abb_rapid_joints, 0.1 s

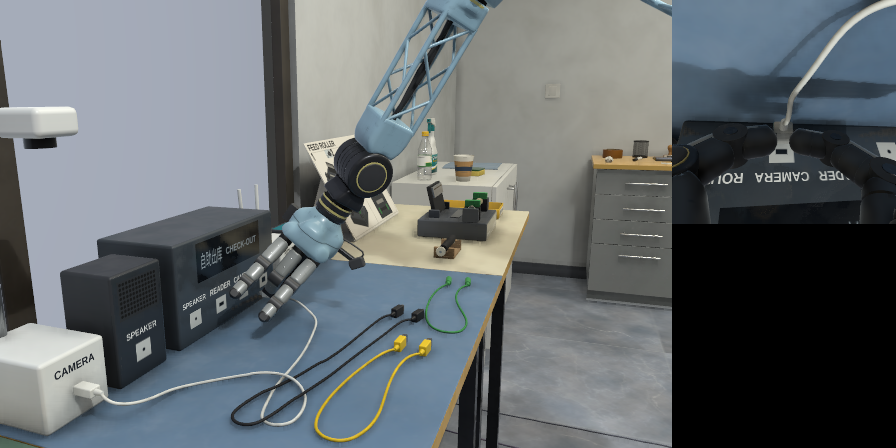R joints 37 51 15 101 -61 -6 -49, 825 -307 44, 58 -2 -81, 15 99 8, 10, tips 0 -18 158, 30 126 155, 0 15 160, -30 124 157. Torso joints 506. Camera 603 678 382, 11 -97 -21, -99 -11 -1
MoveAbsJ [37.5,51.5,14.6,100.6,-61.3,-6.1,-48.9], vmax, fine, tool0;
g_MoveTo 9.5;
Set_thumb [0.0,-18.1,158.3];
Set_index [30.3,126.3,155.4];
Set_middle [0.0,14.7,159.7];
Set_ring [-30.3,124.4,157.3];
Set_torso [505.7];

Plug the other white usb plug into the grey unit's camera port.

MoveAbsJ [31.2,50.9,7.4,100.4,-56.0,-9.8,-49.7], vmax, fine, tool0;
g_MoveTo 0.0;
Set_thumb [0.0,-10.2,153.3];
Set_index [30.3,126.2,155.6];
Set_middle [0.0,1.7,152.6];
Set_ring [-30.3,126.5,155.2];
